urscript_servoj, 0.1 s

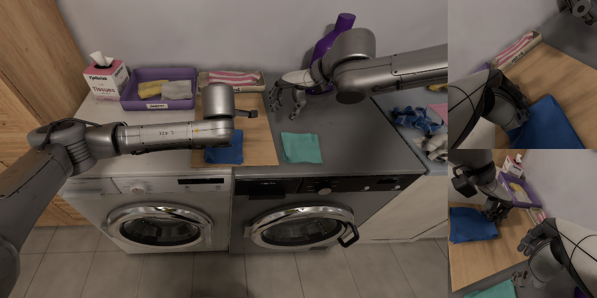R joints 97 69 -108 119 70 -29 40, 640 -178 137, 0 0 -100, 73 68 0, 40, tips 14 23 134, 25 79 135, 7 79 135, -11 79 132. L joints 62 29 -70 106 28 -89 86, 659 -3 44, 4 0 -100, -100 -2 -4, 0, tips 18 -47 132, 25 -61 135, 7 -59 134, -11 -56 131. Torso joints 703. Base. Head 0 49. Camera 134 -1 548, 66 0 -76, 0 -100 0
servoj([1.6975, 1.2121, -1.8771, 2.0753, 1.2197, -0.5063, 0.6932]) # right
rq_move(157) # right
set_thumb([0.014, 0.023, 0.134]) # right
set_index([0.025, 0.079, 0.135]) # right
set_middle([0.007, 0.079, 0.135]) # right
set_ring([-0.011, 0.079, 0.132]) # right
servoj([1.0834, 0.5107, -1.2247, 1.8478, 0.4875, -1.5492, 1.4995]) # left
rq_move(255) # left
set_thumb([0.018, -0.047, 0.132]) # left
set_index([0.025, -0.061, 0.135]) # left
set_middle([0.007, -0.059, 0.134]) # left
set_ring([-0.011, -0.056, 0.131]) # left
set_torso([0.703])
set_base([0.000, 0.000, 0.0000])
set_head([0.0002, 0.8514])

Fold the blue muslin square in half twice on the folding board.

rq_move(156) # right
set_index([0.025, 0.079, 0.136]) # right
servoj([1.1078, 0.5140, -1.1899, 1.8582, 0.5476, -1.5872, 1.4856]) # left
set_thumb([0.019, -0.060, 0.127]) # left
set_index([0.023, -0.051, 0.131]) # left
set_middle([0.007, -0.056, 0.133]) # left
set_base([0.000, 0.000, -0.0001])
